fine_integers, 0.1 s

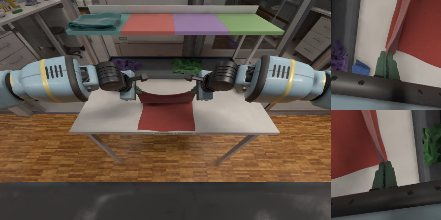R 595 -137 954, 56 21 -80, 82 -1 57, 2. L 599 128 952, 56 -21 -80, -82 0 -57, 2. Base. Head 0 52. Camera 172 0 1343, 62 0 -78, 0 -100 0
59483,-13662,95427,18884,19964,8118,196,59854,12813,95196,-18718,20069,-8175,195,0,0,0,-12,8994

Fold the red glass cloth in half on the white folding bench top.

57958,-13661,93909,18681,19810,8322,0,58329,12815,93678,-18514,19913,-8377,0,-6,-1,-1,-5,8976
